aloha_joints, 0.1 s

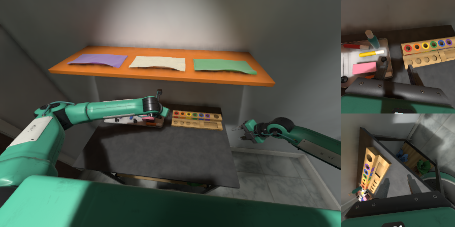R joints 42 76 -63 118 -106 48 85, 513 -342 95, 35 35 -87, -62 -61 -50, 50. L joints 68 39 -85 114 -140 69 60, 603 93 129, 54 -20 -82, -35 -94 0, 55. Torso joints 659. Base. Head 6 49. Camera 132 6 667, 65 7 -75, 10 -100 0
[1.179, 0.681, -1.486, 1.988, -2.441, 1.204, 1.050, 0.50, 0.734, 1.332, -1.093, 2.053, -1.846, 0.836, 1.478, 0.46, 0.659, 0.000, 0.000, 0.000, 0.100, 0.849]

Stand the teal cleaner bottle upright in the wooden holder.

[1.178, 0.699, -1.480, 1.938, -2.418, 1.156, 0.999, 0.50, 0.734, 1.332, -1.093, 2.053, -1.846, 0.837, 1.478, 0.46, 0.659, 0.000, 0.000, 0.000, 0.099, 0.849]
